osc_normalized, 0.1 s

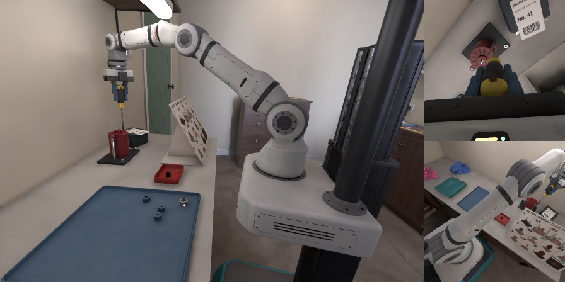R 748 -174 1047, 0 0 -100, -47 -88 0, 31. Base. Camera 156 613 1164, 19 -93 -31, -97 -22 6

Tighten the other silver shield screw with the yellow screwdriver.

[0.004, 0.005, 0.000, -0.008, 0.010, -0.161, 0.60, 0.000, 0.000, 0.000]
